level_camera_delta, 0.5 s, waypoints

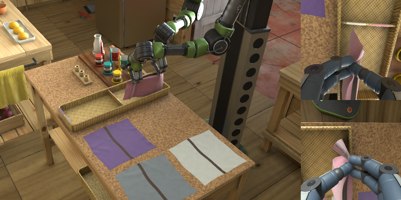R 82 1025 1560, 13 97 -18, 63 -22 -75, 0, tips 0 -5 142, 12 5 144, -12 4 144. L -46 1024 1471, -5 100 7, -54 -9 84, 0, tips 0 5 142, 12 -4 144, -12 -6 145. Base. Camera 1183, 2 61 79, 100 -3 0

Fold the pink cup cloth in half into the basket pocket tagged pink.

R495535508500500500500t500513493i500489495m500490495 L496535507499500500500t500487493i500510495m500511495 B500500500
